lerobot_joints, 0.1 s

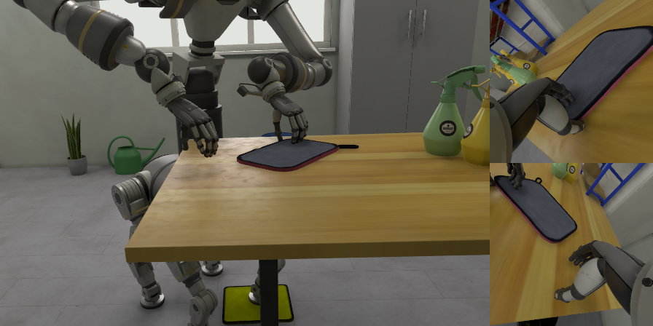R joints 0 88 -21 124 41 -28 42, 452 -328 790, -7 4 -100, 95 31 -5, 57, tips 13 4 105, 18 74 106, 3 75 105, -11 75 102, -23 74 92. L joints 54 17 -81 113 -3 -93 78, 481 -61 763, 7 0 -100, -100 5 -7, 37, tips 13 -15 104, 17 -64 105, 3 -64 105, -10 -65 102, -23 -67 92. Torso joints 195. Camera 1168 -868 1030, -69 66 -30, 70 72 -3
{"right_j1.pos": 0.2, "right_j2.pos": 88.3, "right_j3.pos": -21.1, "right_j4.pos": 123.9, "right_j5.pos": 40.7, "right_j6.pos": -27.7, "right_j7.pos": 42.2, "right_grip.pos": 71, "right_thumb_x.pos": 12.7, "right_thumb_y.pos": 4.4, "right_thumb_z.pos": 104.6, "right_index_x.pos": 17.9, "right_index_y.pos": 74.2, "right_index_z.pos": 105.5, "right_middle_x.pos": 3.1, "right_middle_y.pos": 74.6, "right_middle_z.pos": 105.5, "right_ring_x.pos": -10.6, "right_ring_y.pos": 74.9, "right_ring_z.pos": 101.9, "right_little_x.pos": -22.8, "right_little_y.pos": 74.5, "right_little_z.pos": 91.8, "left_j1.pos": 53.6, "left_j2.pos": 16.7, "left_j3.pos": -80.6, "left_j4.pos": 112.8, "left_j5.pos": -3.2, "left_j6.pos": -93.5, "left_j7.pos": 78.3, "left_grip.pos": 46, "left_thumb_x.pos": 13.0, "left_thumb_y.pos": -14.8, "left_thumb_z.pos": 104.0, "left_index_x.pos": 17.4, "left_index_y.pos": -64.1, "left_index_z.pos": 105.0, "left_middle_x.pos": 3.1, "left_middle_y.pos": -64.4, "left_middle_z.pos": 104.9, "left_ring_x.pos": -10.5, "left_ring_y.pos": -64.7, "left_ring_z.pos": 102.3, "left_little_x.pos": -22.9, "left_little_y.pos": -66.7, "left_little_z.pos": 91.8, "t1.pos": 195.0}

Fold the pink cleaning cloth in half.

{"right_j1.pos": 16.2, "right_j2.pos": 81.9, "right_j3.pos": -34.4, "right_j4.pos": 127.8, "right_j5.pos": 34.0, "right_j6.pos": -37.9, "right_j7.pos": 46.6, "right_grip.pos": 71, "right_thumb_x.pos": 12.8, "right_thumb_y.pos": 4.2, "right_thumb_z.pos": 104.5, "right_index_x.pos": 17.8, "right_index_y.pos": 74.3, "right_index_z.pos": 105.5, "right_middle_x.pos": 3.1, "right_middle_y.pos": 74.7, "right_middle_z.pos": 105.5, "right_ring_x.pos": -10.6, "right_ring_y.pos": 75.0, "right_ring_z.pos": 101.9, "right_little_x.pos": -23.0, "right_little_y.pos": 75.8, "right_little_z.pos": 91.4, "left_j1.pos": 53.4, "left_j2.pos": 16.7, "left_j3.pos": -81.0, "left_j4.pos": 112.1, "left_j5.pos": -3.8, "left_j6.pos": -92.9, "left_j7.pos": 78.6, "left_grip.pos": 45, "left_thumb_x.pos": 15.7, "left_thumb_y.pos": -15.4, "left_thumb_z.pos": 104.4, "left_index_x.pos": 17.4, "left_index_y.pos": -64.1, "left_index_z.pos": 106.0, "left_middle_x.pos": 3.1, "left_middle_y.pos": -64.4, "left_middle_z.pos": 105.9, "left_ring_x.pos": -10.5, "left_ring_y.pos": -65.3, "left_ring_z.pos": 102.3, "left_little_x.pos": -22.9, "left_little_y.pos": -66.5, "left_little_z.pos": 91.8, "t1.pos": 195.1}
